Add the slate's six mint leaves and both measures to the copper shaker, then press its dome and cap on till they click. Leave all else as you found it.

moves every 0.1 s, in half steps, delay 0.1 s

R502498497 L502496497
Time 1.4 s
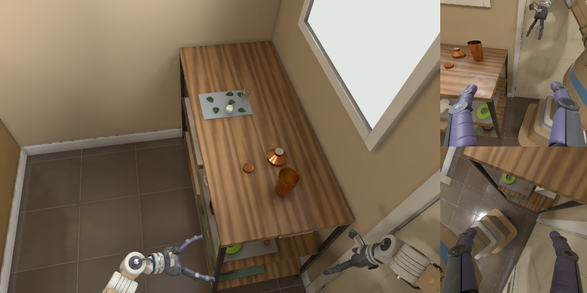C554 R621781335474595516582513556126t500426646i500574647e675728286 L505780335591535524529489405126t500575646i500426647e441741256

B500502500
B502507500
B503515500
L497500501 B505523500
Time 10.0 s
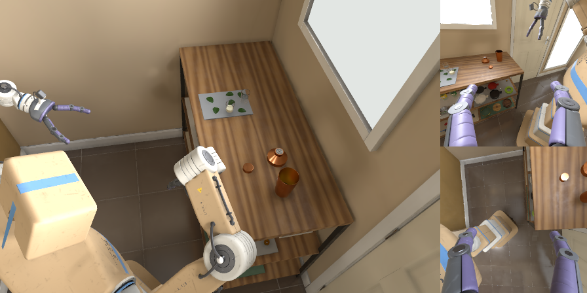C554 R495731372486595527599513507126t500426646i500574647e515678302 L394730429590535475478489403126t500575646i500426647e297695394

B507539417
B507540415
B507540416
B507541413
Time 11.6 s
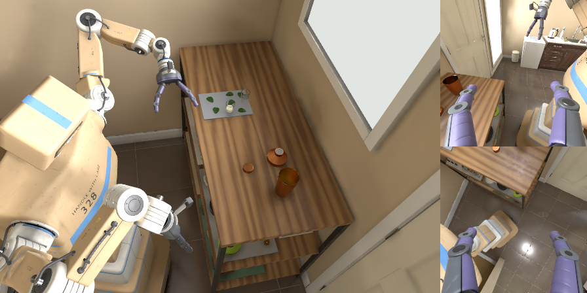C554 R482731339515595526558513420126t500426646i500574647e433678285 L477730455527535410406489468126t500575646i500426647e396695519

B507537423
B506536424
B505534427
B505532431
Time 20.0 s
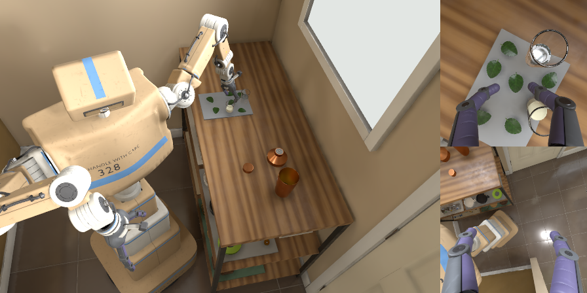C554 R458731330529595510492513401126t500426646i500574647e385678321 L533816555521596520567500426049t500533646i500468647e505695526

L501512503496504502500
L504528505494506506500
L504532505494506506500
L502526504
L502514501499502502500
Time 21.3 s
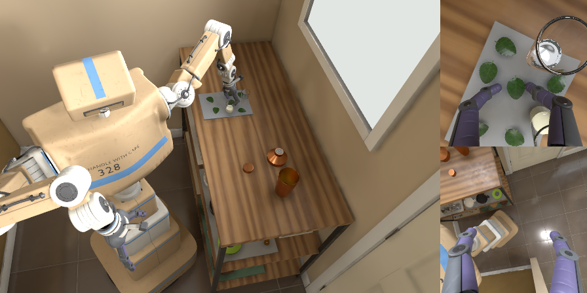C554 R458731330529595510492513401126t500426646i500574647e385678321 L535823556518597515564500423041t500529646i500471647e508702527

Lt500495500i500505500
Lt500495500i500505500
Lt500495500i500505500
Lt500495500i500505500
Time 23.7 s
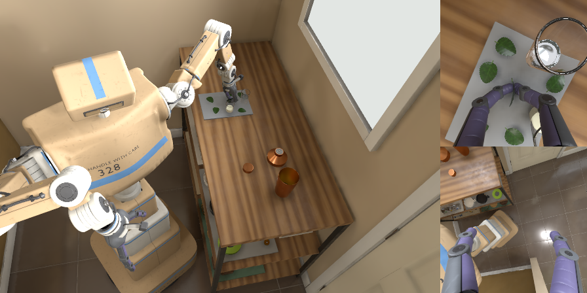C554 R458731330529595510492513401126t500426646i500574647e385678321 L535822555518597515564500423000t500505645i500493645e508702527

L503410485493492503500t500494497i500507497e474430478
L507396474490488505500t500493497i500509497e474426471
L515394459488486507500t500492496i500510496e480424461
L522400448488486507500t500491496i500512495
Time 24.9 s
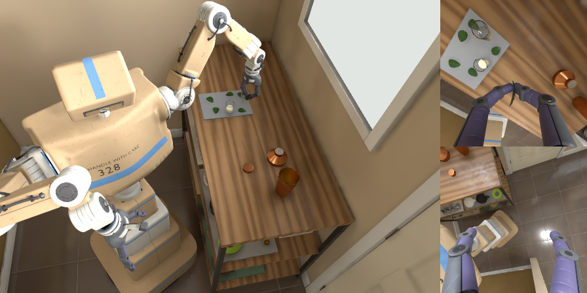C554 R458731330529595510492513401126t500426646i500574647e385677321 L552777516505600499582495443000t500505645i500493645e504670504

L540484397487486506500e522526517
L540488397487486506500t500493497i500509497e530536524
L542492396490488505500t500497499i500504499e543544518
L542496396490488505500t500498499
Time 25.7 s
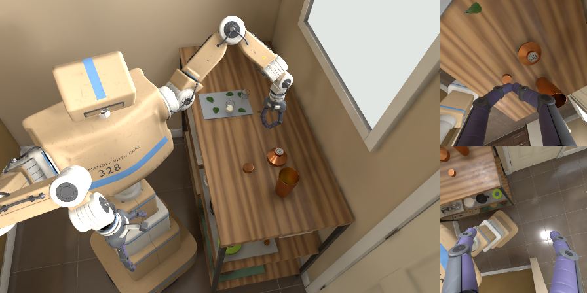C554 R458731330529595510492513401126t500426646i500574647e385678321 L570775474497599484592496460000t500504645i500492647e520680502

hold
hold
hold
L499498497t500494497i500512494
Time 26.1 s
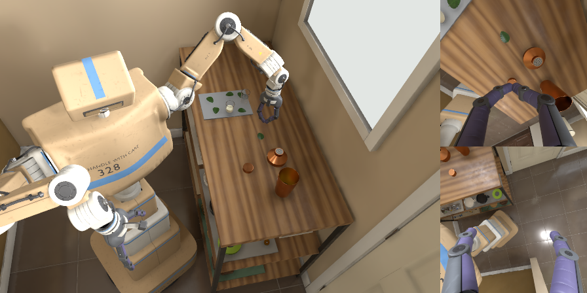C554 R457731331529595510492513401126t500426646i500574647e385678321 L566774481498599486590496458000t500504645i500492647e516679504

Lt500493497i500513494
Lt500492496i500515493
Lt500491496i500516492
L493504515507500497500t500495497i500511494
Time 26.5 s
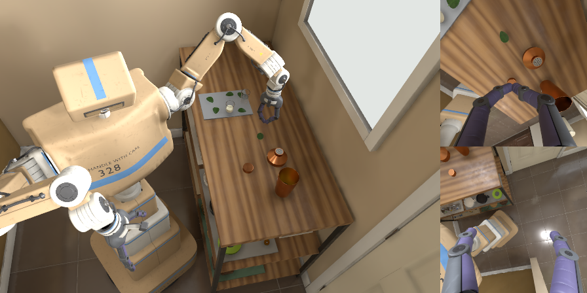C554 R458731330528595510492513401126t500426646i500574647e385678321 L567774481498599486590496458000t500504645i500492647e516679504

L489514536516498494500t500510500i500496498
L483522558525496490500t500519501i500481500
L479528572534494489500t500523502i500476501
L476532580536492488500t500519501
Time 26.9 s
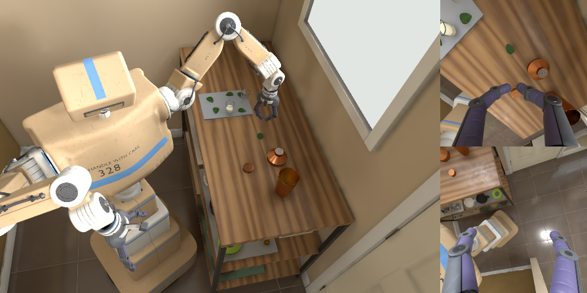C554 R458731330528595510492513401126t500426646i500574647e385678321 L565778490503600499591497459017t500517646i500483646e515678504

L478534581538492489500t500511500i500490500
L480532575536494488500
L481530569531496489500
L486520548522496493500
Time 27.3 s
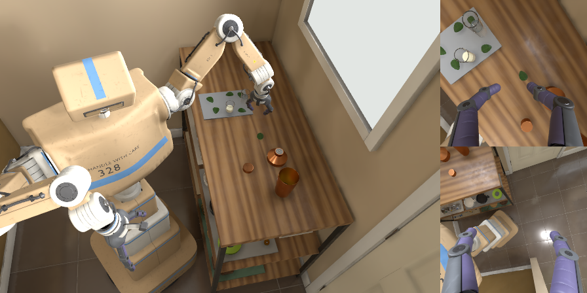C554 R458731330529595510492513401126t500426646i500574647e385678321 L561786507510596525593500463046t500532646i500469647e517678503

L492506523512498496500
hold
L496496499
hold
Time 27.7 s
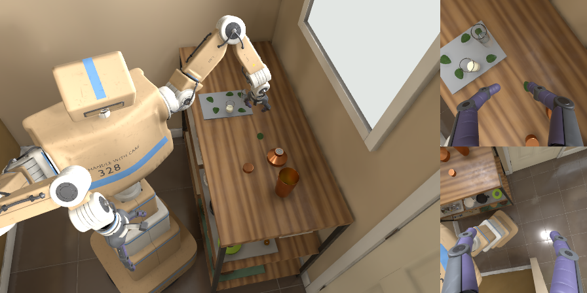C554 R458731330529595510492513401126t500426646i500574647e385678321 L560788511512594533593500464047t500532646i500469647e519679502

hold
hold
L508522488498492499500
L515546477497482501500
L523566468497472501500
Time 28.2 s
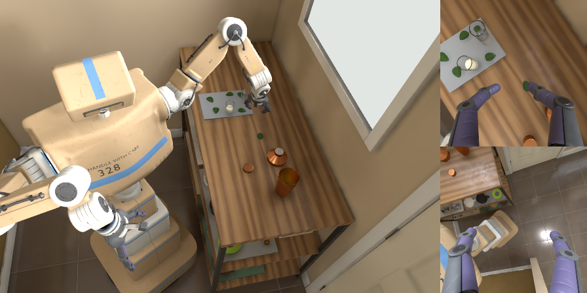C554 R457731330529595510492513401126t500426646i500574647e385678321 L561789511512594532594500466047t500532646i500469647e520680502

L527572465496466499500
L526578464496462499500
L522578466496462499500e551588483
L517570473496470499500
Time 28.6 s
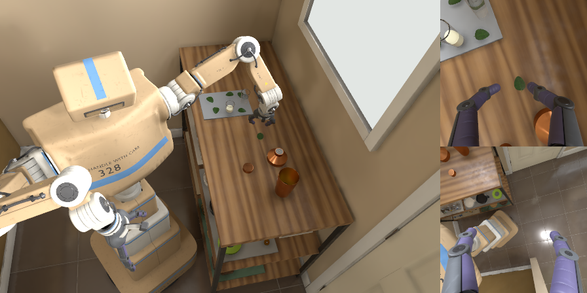C554 R458731330529595510492513401126t500426646i500574647e385678321 L567807502502595532600501493047t500532646i500469647e534697499

L512558482497480498500
L505534492497488498500
hold
hold
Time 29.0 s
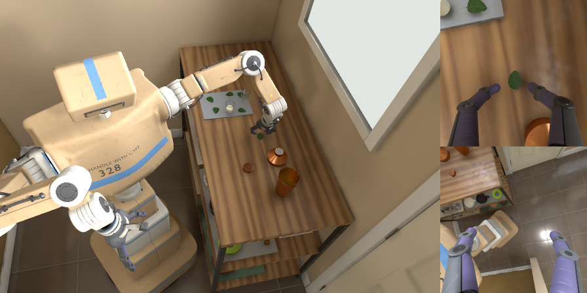C554 R458731330529595510492513401126t500426646i500574647e385678321 L570818499497595530600501507047t500532646i500469647e540710497

L496496499
hold
hold
hold
hold
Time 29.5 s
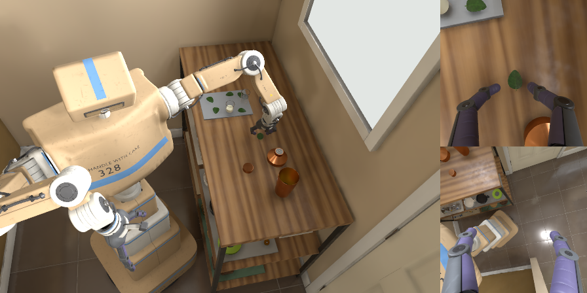C554 R458731330528595510492513401126t500426646i500574647e385678321 L570818499498596529600500506047t500532646i500469647e540710497

hold
hold
L494494501
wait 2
L496496502
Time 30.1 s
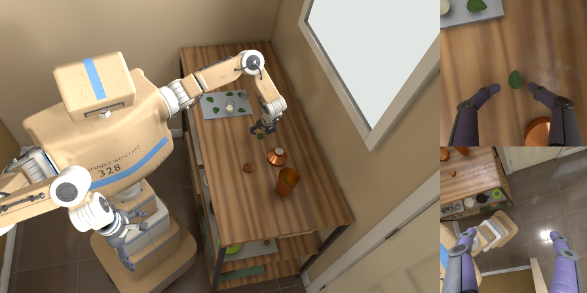C554 R458731330529595510492513401126t500426646i500574647e385678321 L569818499498596529600500506047t500532646i500469647e539710497

hold
L496498502
L496512502500504500500
L496524507500506500500
L496528507500506500500
L497524505
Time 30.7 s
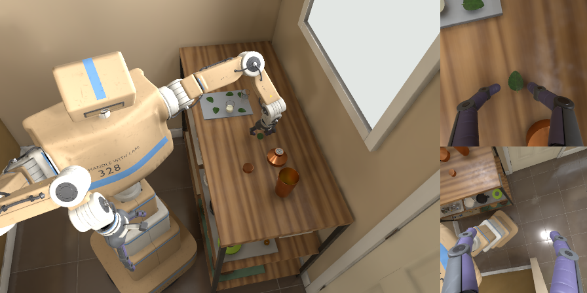C554 R458731330529595510492513401126t500426646i500574647e385678321 L569821500498596530600501504047t500532646i500469647e540712497

L496514502
L496502502499502497500
hold
hold
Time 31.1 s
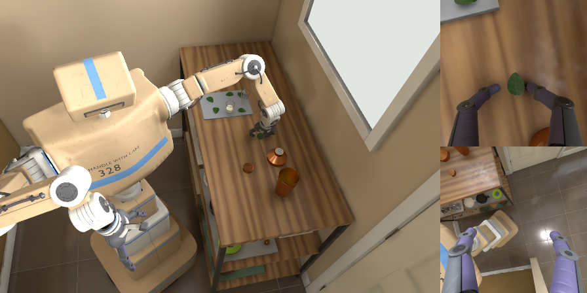C554 R458731330529595510492513401126t500426646i500574647e385678321 L569825501499596529600500502047t500532646i500469646e540714497

Lt500495500i500505500
hold
Lt500495500
Lt500495500i500505500
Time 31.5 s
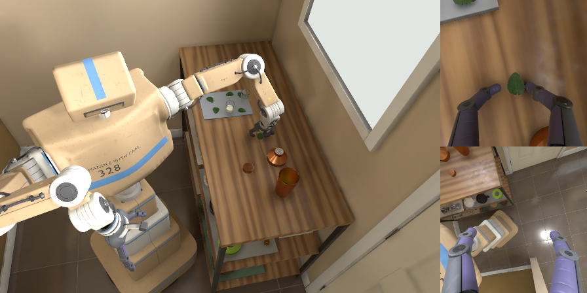C554 R458731330529595510492513401126t500426646i500574647e385678321 L569825501500596529600500502043t500529646i500470646e540714497

Lt500495500i500505500
Lt500495500
Lt500495500i500505500
Lt500495500
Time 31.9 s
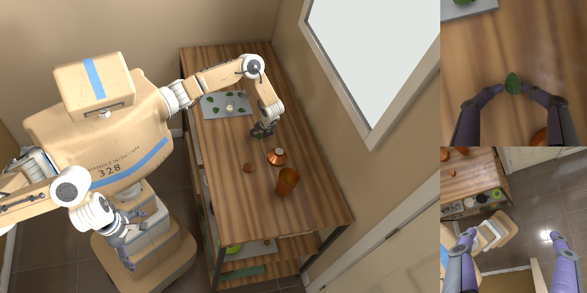C554 R458731330529595510492513401126t500426646i500574647e385678321 L569825501500596529600500502031t500523646i500475646e540714497

Lt500495500i500504500
Lt500495500i500504500
Lt500495500i500504500
Lt500495500i500504500
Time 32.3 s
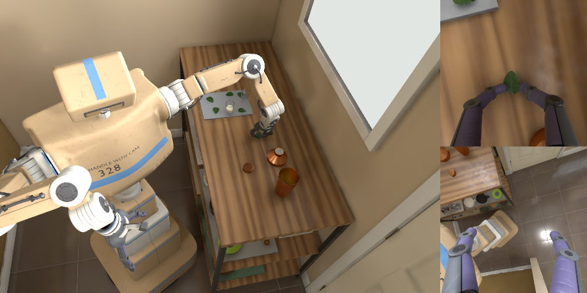C554 R458731330529595510492513401126t500426646i500574647e385678321 L569825501500596529600500502020t500516646i500480646e540714497

Lt500495500i500504500
Lt500495500i500504500
Lt500495500i500504500
Lt500495500i500504500
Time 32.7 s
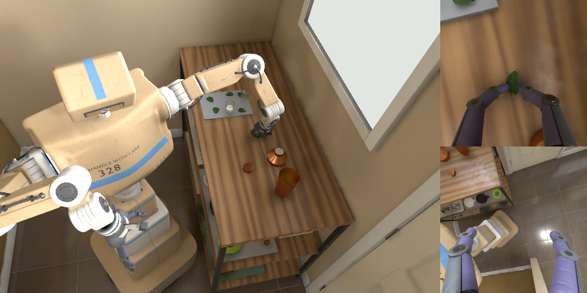C554 R458731330529595510492513401126t500426646i500574647e385678321 L569825500500596529600500502011t500511646i500484646e540714497

Lt500496500i500504500
Li500505500
Lt500497498i500504498
Lt500494497i500509496
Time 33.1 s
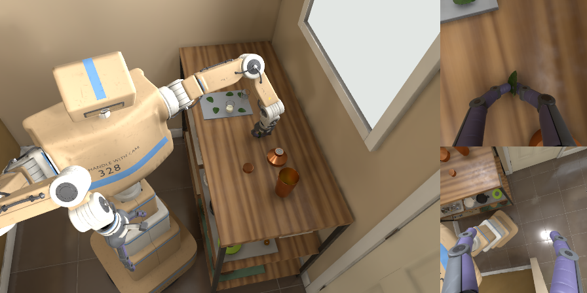C554 R458731330529595510492513401126t500426646i500574647e385678321 L569825500500596529600500502002t500506646i500488647e540714497

L497494501t500491495i500513494
L499470490497500501500t500496498i500505498
L502442475494502501500t500497499i500503499
L507422452487504501500i500504499
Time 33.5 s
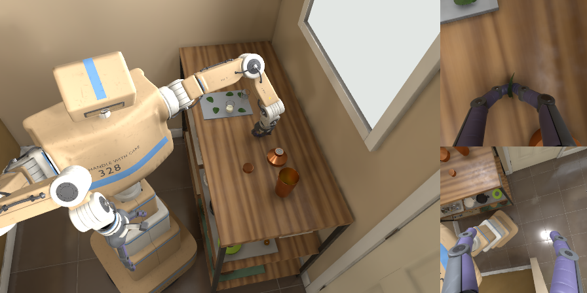C554 R458731330528595510492513401126t500426646i500574647e385678321 L570823500499596529600500502000t500504645i500491645e540713498

L513418437480506501500t500496498i500507497
L517422425477508502500t500495498i500509497
L519428419476508504500t500494497i500510496
L520434415476506504500t500493496i500511495
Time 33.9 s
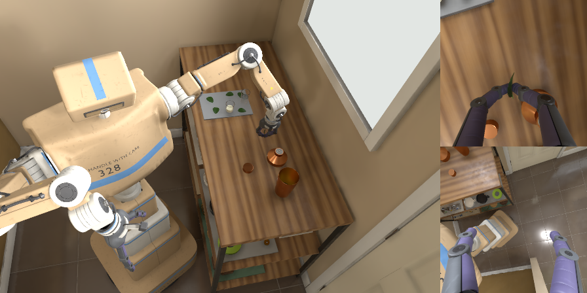C554 R458731330529595510492513401126t500426646i500574647e385678321 L572809489500598518600500498000t500504645i500491645e537703498

L522438412476506504500t500491496i500512495
L522440407476508504500i500512494
L522446407477508502500
L523450405476508501500i500513494
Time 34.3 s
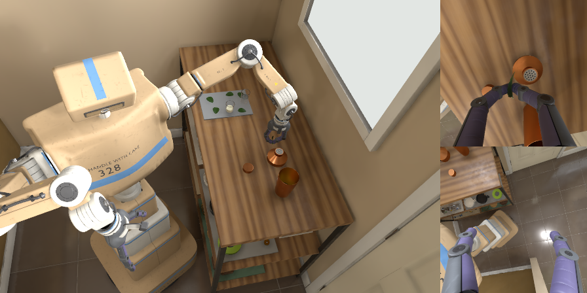C554 R458731330528595510492513401126t500426646i500574647e385678321 L577796470498600502600502493000t500503645i500491645e537697493

L524456404475506503500
L524462401475506503500
L524470401477506502500
L524486401476508501500
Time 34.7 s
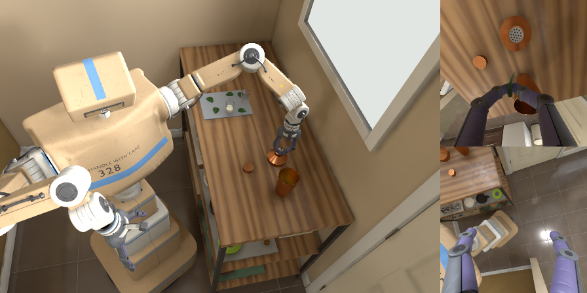C554 R458731330529595510492513401126t500426646i500574647e385678321 L584786447496598483599502487000t500503645i500491645e539695484

L523504405476508501500
L518524433483504501500
L508536465488502500500
L502528487
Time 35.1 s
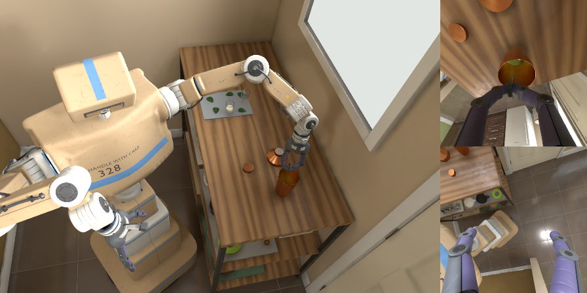C554 R458731330529595510492513401126t500426646i500574647e385678321 L589787428493595470598501482000t500503645i500491645e543700474

hold
Lt500493497i500510496
Lt500496498i500506498
Lt500497499i500504499
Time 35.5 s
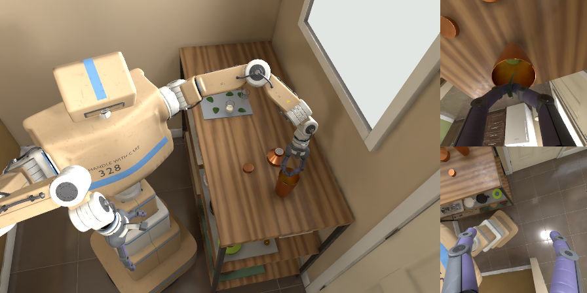C554 R458731330529595510492513401126t500426646i500574647e385678321 L590791426493594467598500481000t500503645i500491645e544703474

hold
Li500505498
Lt500496498
Lt500497498i500505498
Lt500499500i500502500
Lt500501500i500499500
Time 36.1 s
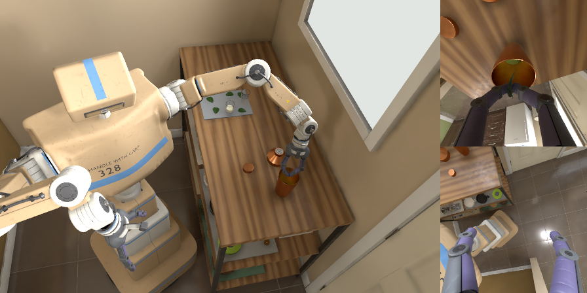C554 R458731330528595510492513401126t500426646i500574647e385678321 L590791426494594467598500481000t500504645i500490646e544703475

Lt500503500i500497500
Lt500505500i500495500
Lt500520500i500483500
Lt500523500i500476500
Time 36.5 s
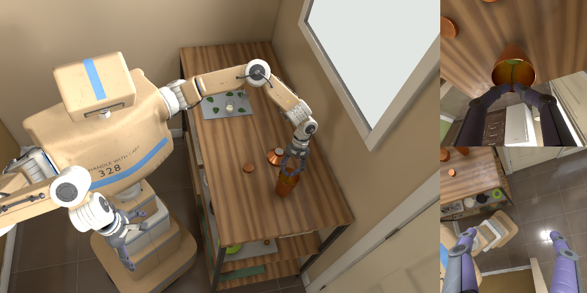C554 R458731330529595510492513401126t500426646i500574647e385678321 L590791426494594467598500481006t500509646i500486646e544703475

Lt500522500i500482500
hold
hold
hold
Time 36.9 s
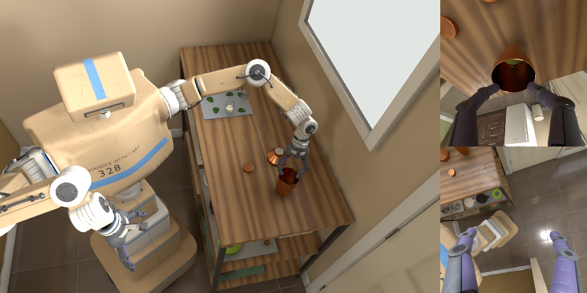C554 R458731330529595510492513401126t500426646i500574647e385678321 L590791426494594467598500481050t500533646i500466646e544703475

hold
hold
hold
L494494506
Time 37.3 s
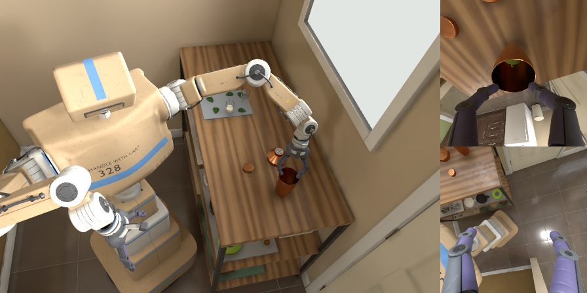C554 R458731330529595510492513401126t500426646i500574647e385678321 L590791426494594467598500481052t500534646i500466646e544703475

L481488526502496501500
L465482551504492501500
L451482575509486501500
L440488592512482503500
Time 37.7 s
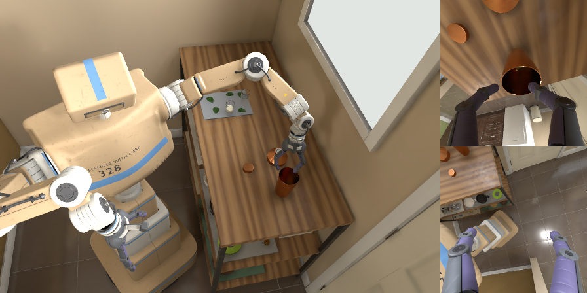C554 R458731330528595510492513401126t500426646i500574647e385678321 L586789433495595468599500485052t500534646i500466646e542701481

L436494599516482505500
L435498601516482505500
L435500601517480506500
L434502598517480506500e460506565
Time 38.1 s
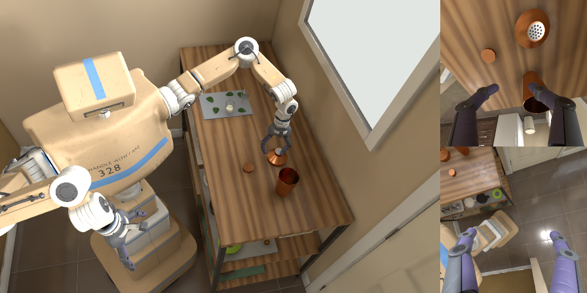C554 R458731330528595510492513401126t500426646i500574647e385678321 L573788453496597476600504499052t500534646i500466646e535701500

L434504598516482505500e453484553
L432506601516482505500e446466546
L432506601516480505500
L432506601516480505500
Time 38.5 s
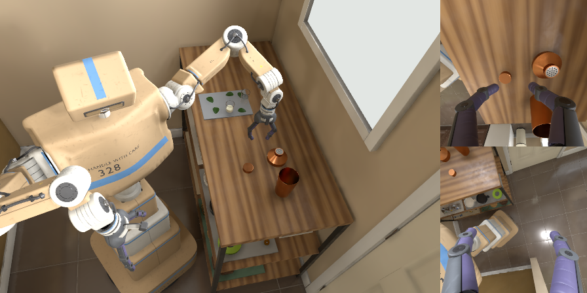C554 R458731330528595510492513401126t500426646i500574647e385678321 L562790470496599485599506511052t500534646i500466646e525699513

L435508601516480505500
L437510597516480505500
L438510596516480505500
L438512596514482504500
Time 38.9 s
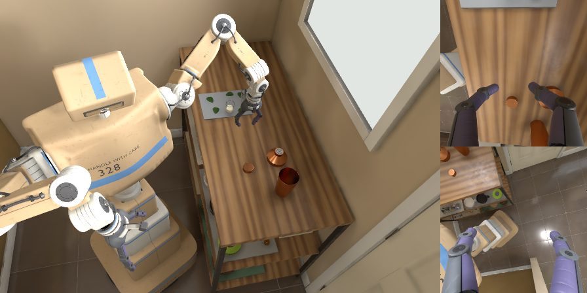C554 R458731330528595510492513401126t500426646i500574647e385678321 L547793494494600496596507528052t500534646i500466646e512692519

L437514597514482504500
L435514596514482504500
L435516596516480505500
L436518594516480505500
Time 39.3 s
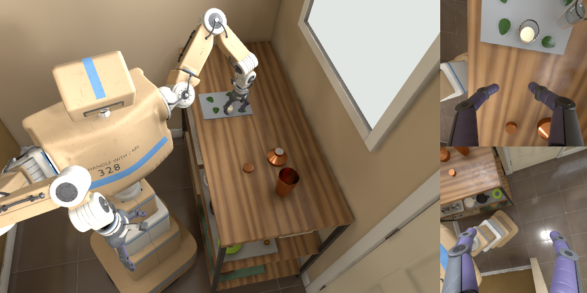C554 R458731330529595510492513401126t500426646i500574647e385678321 L535796511491600503591507540052t500534646i500466646e502688523

L438520596515480503500
L438522596515482503500
L439524594514482504500
L438528591514480504500
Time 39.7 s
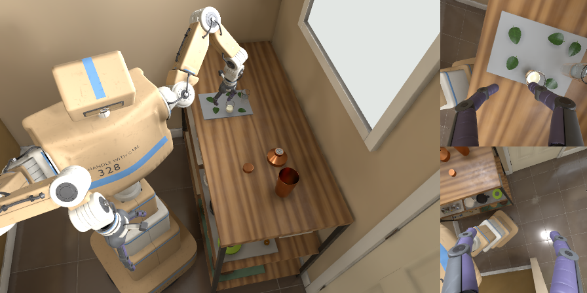C554 R458731330529595510492513401126t500426646i500574647e385678321 L520801534486598512584505555052t500534646i500466646e496688525

L441536588517480504500
L444544583517482504500
L455550566512486503500
L468548546508490503500
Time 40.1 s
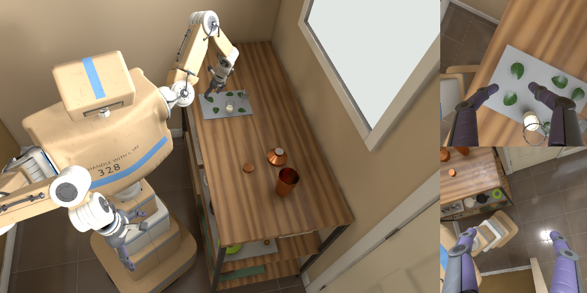C554 R458731330529595510492513401126t500426646i500574647e385678321 L508810552481596520575501566052t500534646i500466646e495693528

L482530524
hold
L498498499
L498498499501500498500
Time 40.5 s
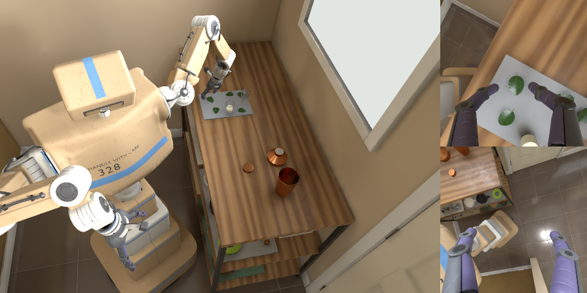C554 R458731330529595510492513401126t500426646i500574647e385678321 L506816557479595521573501568052t500534646i500466646e497699530

hold
hold
hold
hold
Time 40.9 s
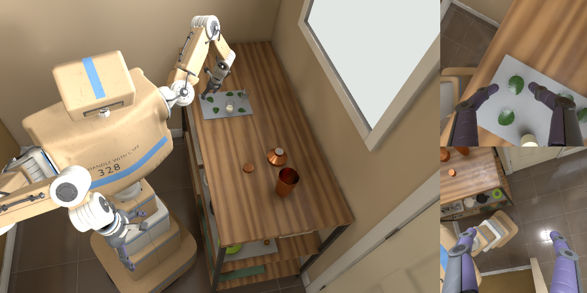C554 R458731330529595510492513401126t500426646i500574647e385678321 L506816557480596522573500568052t500534646i500466646e497699531

hold
hold
hold
L498498499
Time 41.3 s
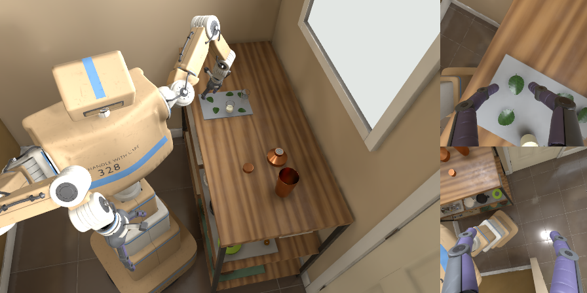C554 R458731330529595510492513401126t500426646i500574647e385678321 L506816557480596522573500568052t500534646i500466646e497699531

hold
hold
hold
L496514502500496500500
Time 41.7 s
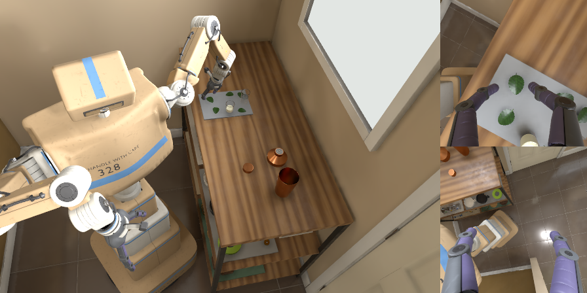C554 R458731330529595510492513401126t500426646i500574647e385678321 L506816556480596522573500568052t500534646i500466646e497699531

L497528505500492500500
L497532505500492500500
L495526504500494500500
L496514502
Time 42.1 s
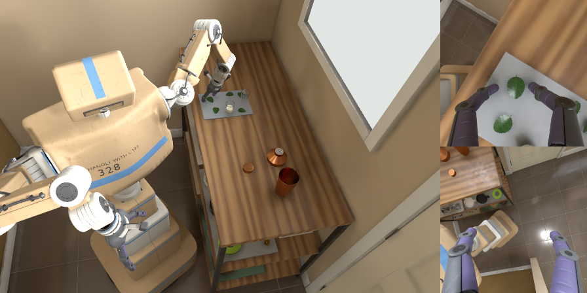C554 R458731330529595510492513401126t500426646i500574647e385678321 L506822557478595521570500572052t500534646i500466646e499703531

hold
hold
hold
L497498501t500495500i500505500
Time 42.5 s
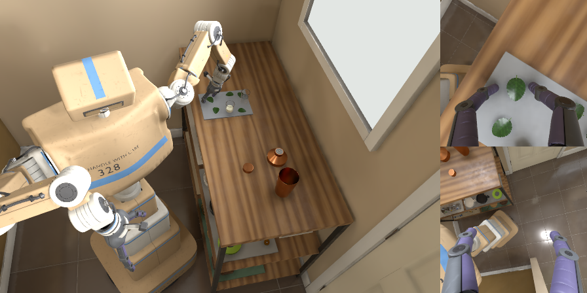C554 R458731330529595510492513401126t500426646i500574647e385678321 L505823557478595520569500572052t500534646i500466646e500705532

hold
Lt500495500
Lt500495500i500505500
Lt500495500
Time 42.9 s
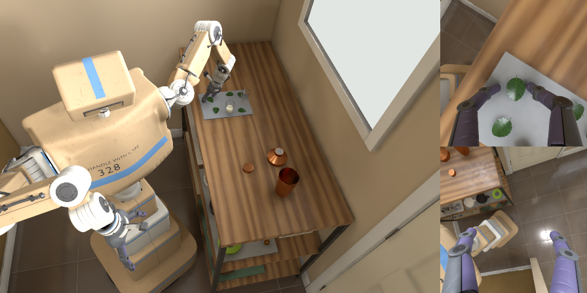C554 R458731330529595510492513401126t500426646i500574647e385678321 L505823557478595520569500572043t500530646i500470646e500705532

Lt500495500i500505500
Lt500495500i500504500
Lt500495500i500504500
Lt500495500i500504500
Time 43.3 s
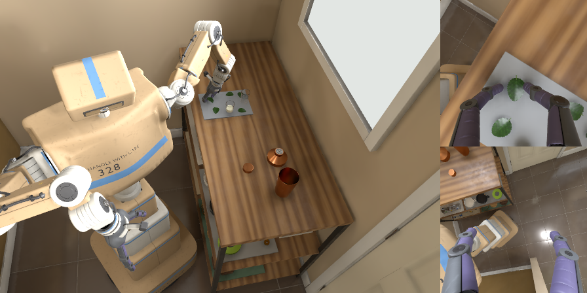C554 R458731330529595510492513401126t500426646i500574647e385678321 L506823557479595521569500572033t500524646i500475646e499705532

Lt500494500i500504501
Lt500494500i500504501
Lt500494500i500505500
Lt500494500i500506500
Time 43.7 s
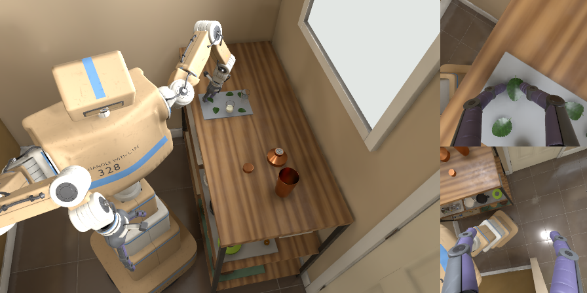C554 R458731330529595510492513401126t500426646i500574647e385678321 L505823557478595520569500572023t500518646i500479647e499705532

Lt500494500i500506500
Lt500494500i500506500
Lt500494500i500506500
Lt500494499i500506499
